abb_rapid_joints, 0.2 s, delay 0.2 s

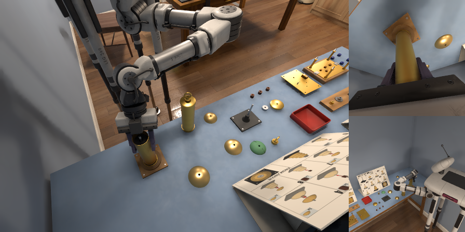R joints -33 93 89 129 112 77 113, 649 -250 128, 39 -24 -89, 52 85 0, 49. Torso joints 680. Base. Camera 918 -294 618, -50 32 -81, 61 79 -7
MoveAbsJ [-33.0,93.3,88.9,128.6,112.0,77.2,112.7], vmax, fine, tool0;
g_MoveTo 48.7;
Set_torso [680.1];
Set_base [0.0,0.0,0.0];

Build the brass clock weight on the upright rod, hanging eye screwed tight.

MoveAbsJ [-32.9,93.0,89.5,128.3,112.5,76.9,112.9], vmax, fine, tool0;
g_MoveTo 38.7;
Set_base [0.1,-0.1,0.0];
